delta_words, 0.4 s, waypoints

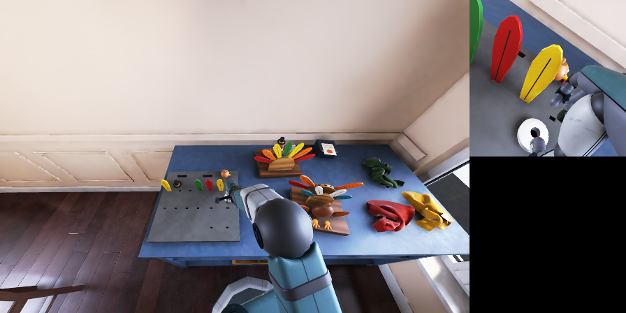R -40 783 390, -21 98 -1, -3 0 100, 32, tips 15 14 109, 16 79 110, 6 44 74. Base. Head 70 50. Camera 855, 0 77 64, 100 0 0

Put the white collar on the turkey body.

R right 1 down 43 near 2 tipaway 0 open 1t500500500i500500500m500500500 B500500500
